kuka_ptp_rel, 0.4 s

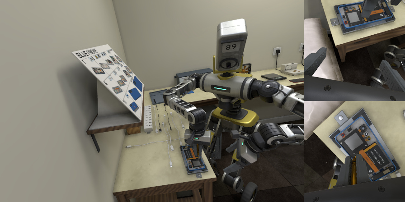R joints 88 -4 -85 68 -94 94 43, 455 83 59, 1 0 -100, 49 -87 1, 9. L joints 46 72 -45 120 97 -65 -27, 410 206 68, 24 -56 -79, -92 -39 0, 110. Torso joints 323. Base. Camera 899 425 612, -51 -75 -41, -77 62 -17

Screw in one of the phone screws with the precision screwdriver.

R: PTP_REL {A1 -0.19, A2 0.12, A3 0.25, A4 0.22, A5 -0.15, A6 0.08, A7 16.13}
R: GRIP(0.1)
